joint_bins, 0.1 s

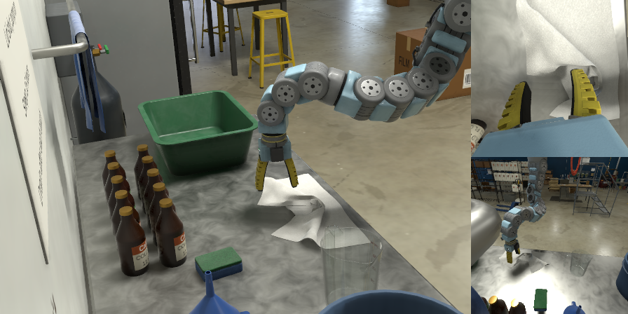R joints -30 8 -29 21 -56 -37 73, 406 431 57, 0 -2 -100, -62 -79 1, 72. Torso joints 432. Base. Camera -554 1424 783, 68 -60 -42, -68 -73 -7

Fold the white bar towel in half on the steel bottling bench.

130 129 128 127 130 128 132 198 128 128 128 128
